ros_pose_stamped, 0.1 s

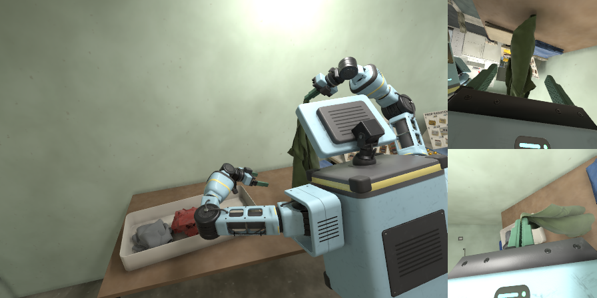R 482 -53 676, 68 38 -63, -6 -82 -57, 2. L 463 222 292, 6 -89 -46, 100 6 0, 100. Base. Camera -428 635 906, 89 -23 -40, -29 -95 -9
right_pose: {position: {x: 0.4820, y: -0.0528, z: 0.6761}, orientation: {x: -0.891, y: 0.136, z: -0.342, w: 0.266}}
right_gripper: {position: 0.0020}
left_pose: {position: {x: 0.4630, y: 0.2220, z: 0.2917}, orientation: {x: 0.584, y: 0.622, z: -0.357, w: 0.380}}
left_gripper: {position: 0.1000}
base: {forward: 0.0000, left: 0.0000, turn_left: 0.000}

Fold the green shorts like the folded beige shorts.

right_pose: {position: {x: 0.4820, y: -0.0521, z: 0.6629}, orientation: {x: -0.896, y: 0.105, z: -0.355, w: 0.245}}
right_gripper: {position: 0.0000}
left_pose: {position: {x: 0.4626, y: 0.2222, z: 0.2920}, orientation: {x: 0.584, y: 0.622, z: -0.357, w: 0.381}}
base: {forward: -0.0001, left: 0.0000, turn_left: 0.000}
